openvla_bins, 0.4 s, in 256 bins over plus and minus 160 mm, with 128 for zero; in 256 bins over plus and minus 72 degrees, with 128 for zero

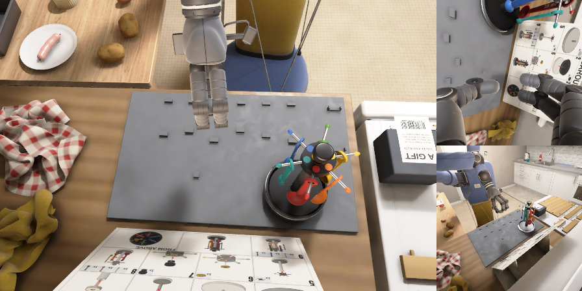R -13 -49 546, 7 86 50, 6 49 -87, 30, tips 0 -27 158, 15 26 160, -15 25 160. Base. Camera 1555, -5 -38 -92

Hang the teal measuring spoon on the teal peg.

done
